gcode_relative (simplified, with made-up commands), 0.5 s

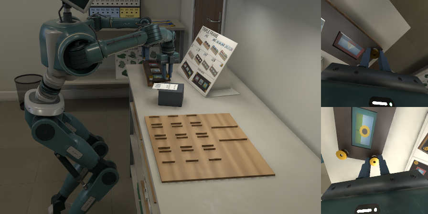R 519 8 856, 0 0 -100, 97 24 0, 24. L 510 367 855, 1 0 -100, -28 96 0, 24. Base. Camera -161 -1840 1513, 30 87 -39, 95 -32 3

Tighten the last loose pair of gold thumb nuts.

T1 G91 G1 X0.0 Y0.0 Z0.0 A0.0 B0.0 C-23.6 S39.0
T2 G91 G1 X0.2 Y-0.5 Z0.9 A0.4 B-0.3 C-23.7 S38.6
